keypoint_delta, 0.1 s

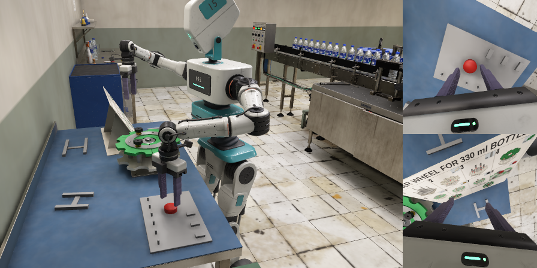R -387 441 1684, 0 100 0, 15 0 99, 98. L -107 639 969, 0 100 1, 74 0 -68, 62. Base. Camera 699, 0 37 93, 100 -1 0

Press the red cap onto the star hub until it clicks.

R500500500 L500504500 B500500500
